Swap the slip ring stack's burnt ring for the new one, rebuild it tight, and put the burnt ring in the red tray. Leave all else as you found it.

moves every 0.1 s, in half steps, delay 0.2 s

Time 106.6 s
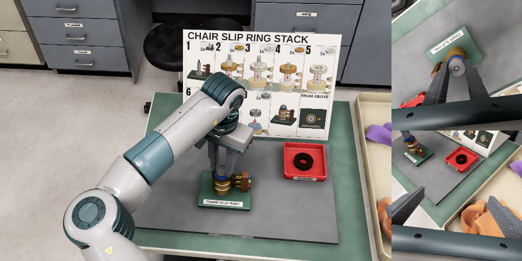C551 R602707366448567553582523552128e685713283 L504724399500600500413500550030e449669335

L502498498500370500500
L502498496500356500500
L500498496500350500500
L500498496502348500500e506500505
L500498496502348500500
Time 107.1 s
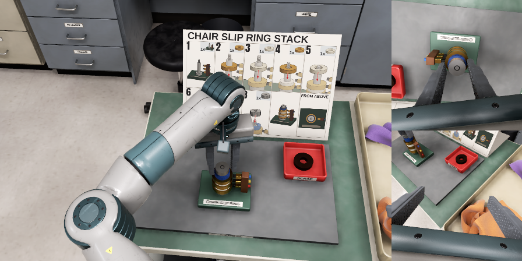C551 R602707366448567553582523552128e685713283 L505724399500600500402500478043e449670336

L500498496502348498500
L502496498500348498500
L502496498500350498500
L502496498500350500500
L500498496500348500500
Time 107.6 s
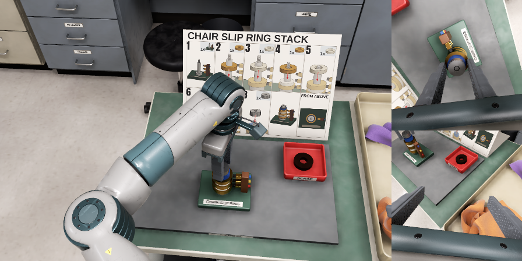C551 R602707366448567553582523552128e685713283 L504724399500600500470500405043e449670335

L500498496500348500500e504498502
L500498496502348500500
L500496498502348500500
L502498498502348500500
L502498498500348500500
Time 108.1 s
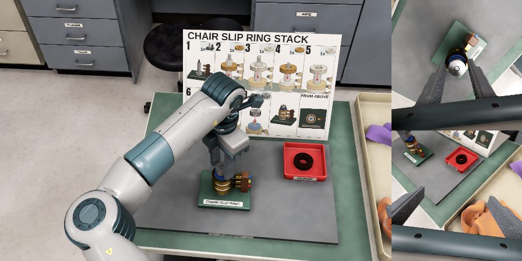C551 R602707366448567553582523552128e685713283 L504724399500600500567500426043e449670335

L502498498500350500500
L500496496500350500500
L500496496502348500500
L500496496502348500500
L500498498502348500500
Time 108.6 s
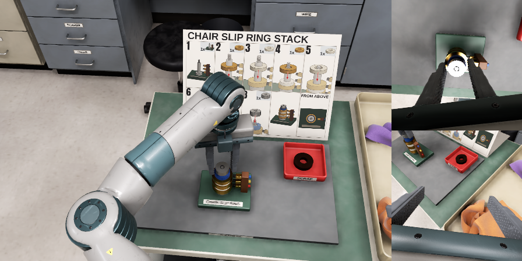C551 R602707366448567553582523552128e685713283 L504724399500600500598500520043e449671336

L502498498500348500500e508500505
L502498496500348500500
L502496496500348500500
L502496496500356500500
L500496498500396500500
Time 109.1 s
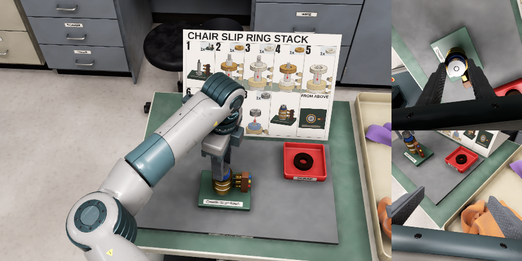C551 R602707366448567553582523552128e685713283 L504724399500600500531500595043e449672336

L500498498500440500500
hold
L502498496502492500476
hold
hold
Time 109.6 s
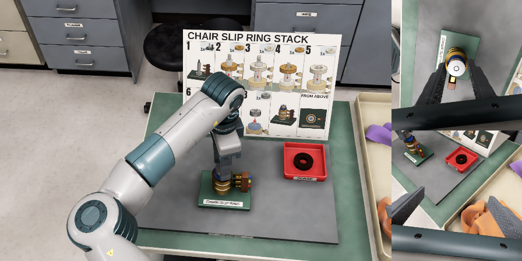C551 R602707366448567553582523552128e685713283 L504724399500600500476500597043e450672336

L500498498500500500500
L500498498500504500500
L500498498500528500500
L500498498500556500500
L500498498500594500500
L500498498500622500500
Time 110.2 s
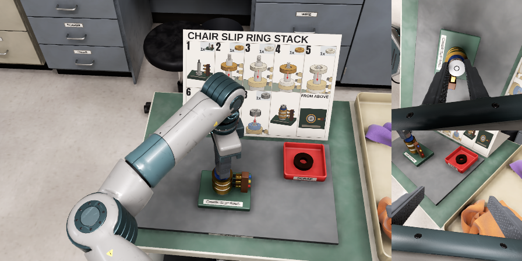C551 R602707366448567553582523552128e685713283 L504724399500600500479500598030e450672336

L502498498500640500500
L502498498500646500500
L502498498500650500500e506492505
L500498498500650500500
L500498498500652502500
